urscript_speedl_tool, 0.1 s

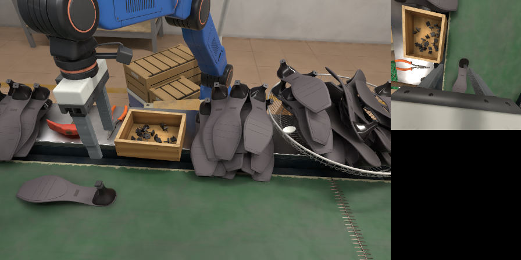R -196 406 426, 3 100 0, -6 0 -100, 80. Camera 633, 2 66 75, 100 -3 0

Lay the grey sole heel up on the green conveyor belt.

speedl(in_tool([0.017, -0.018, -0.009, 0.00, 0.00, 0.00]), a=5)
rq_move(95)
